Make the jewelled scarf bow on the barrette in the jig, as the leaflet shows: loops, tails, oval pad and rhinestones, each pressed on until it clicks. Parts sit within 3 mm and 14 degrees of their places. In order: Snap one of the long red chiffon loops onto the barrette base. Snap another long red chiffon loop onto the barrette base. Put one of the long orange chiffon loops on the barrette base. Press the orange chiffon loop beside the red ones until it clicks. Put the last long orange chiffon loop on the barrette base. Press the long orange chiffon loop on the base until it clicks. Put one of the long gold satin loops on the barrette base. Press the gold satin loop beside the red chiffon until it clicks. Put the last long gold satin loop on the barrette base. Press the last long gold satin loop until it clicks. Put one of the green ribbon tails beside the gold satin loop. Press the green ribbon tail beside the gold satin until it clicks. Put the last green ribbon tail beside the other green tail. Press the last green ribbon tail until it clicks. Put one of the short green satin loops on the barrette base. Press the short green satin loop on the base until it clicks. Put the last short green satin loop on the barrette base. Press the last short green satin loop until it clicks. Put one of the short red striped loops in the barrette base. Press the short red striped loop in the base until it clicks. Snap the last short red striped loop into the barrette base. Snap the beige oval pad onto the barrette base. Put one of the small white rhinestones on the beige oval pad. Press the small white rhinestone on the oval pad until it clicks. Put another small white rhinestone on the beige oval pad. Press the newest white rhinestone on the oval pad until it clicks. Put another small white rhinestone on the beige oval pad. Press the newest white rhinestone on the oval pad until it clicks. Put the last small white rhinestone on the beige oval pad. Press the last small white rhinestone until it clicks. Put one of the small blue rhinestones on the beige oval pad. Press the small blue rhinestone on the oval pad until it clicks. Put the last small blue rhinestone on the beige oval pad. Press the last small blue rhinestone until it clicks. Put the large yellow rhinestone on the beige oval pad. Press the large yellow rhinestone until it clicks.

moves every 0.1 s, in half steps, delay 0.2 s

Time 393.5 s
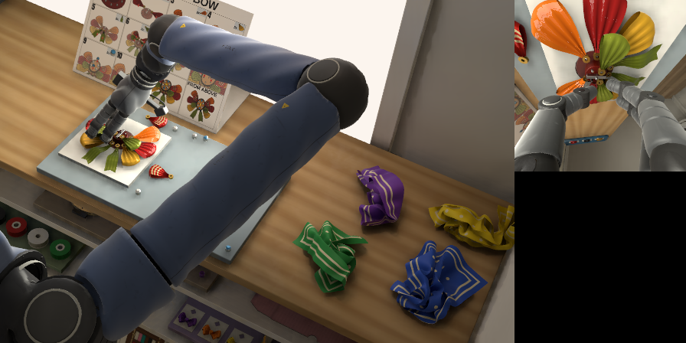C547 R448835600454588505462485409024t500483678i515519679m485540678e555724514

hold
hold
hold
hold
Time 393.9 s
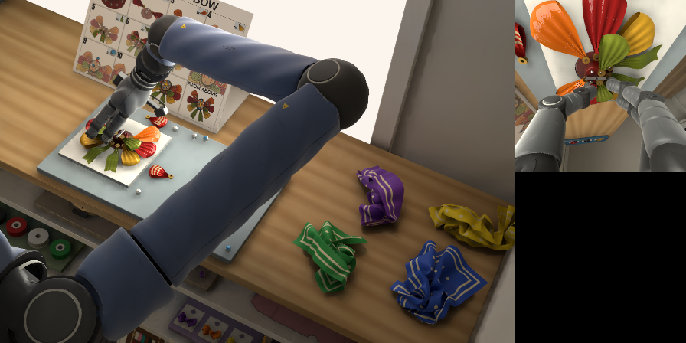C547 R448836600454588505462485409024t500483678i515519679m485540678e555724514

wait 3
R496500499
hold
hold
R498500500
hold
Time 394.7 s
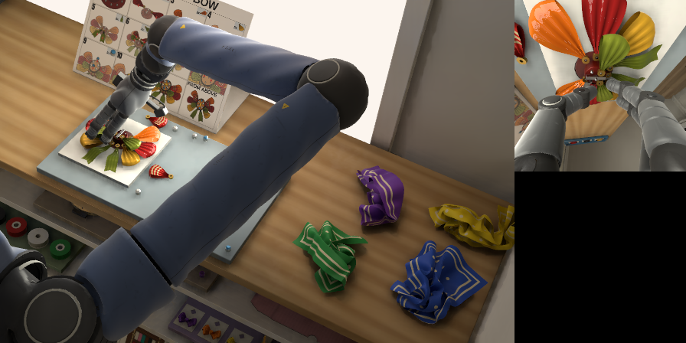C547 R448836600454588505462485409024t500483678i515519679m485540678e555724515

hold
hold
hold
hold
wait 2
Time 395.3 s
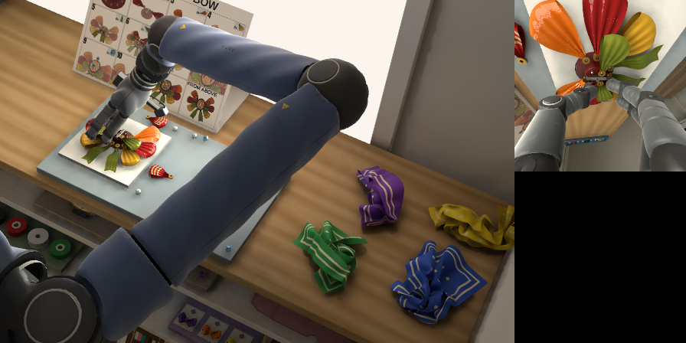C547 R448836600454588505462485409024t500484678i515519679m485540678e555724515

hold
R498496498
Re498496500
hold
R496498499
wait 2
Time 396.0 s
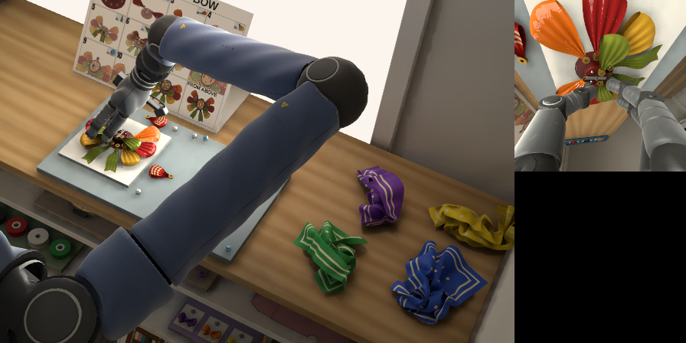C547 R448836600454588505462485409024t500484678i515519679m485540678e555723515

Rt500498499i500502499
hold
hold
Rt500498499i500503500
